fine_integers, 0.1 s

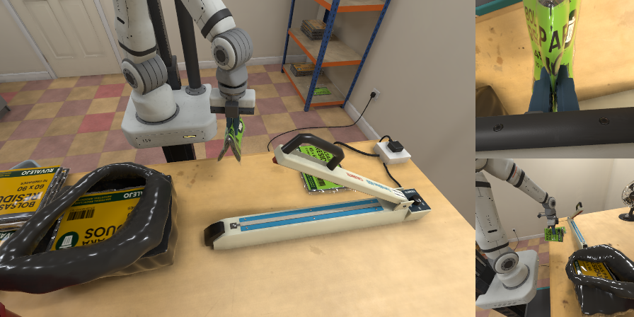R 328 257 188, 0 -1 -100, 20 98 -1, 5. Camera 813 194 605, -66 11 -74, 15 99 0
32764,25712,18808,3188,31250,-89,479

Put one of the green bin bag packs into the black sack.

32924,25561,19990,3188,31259,-150,483
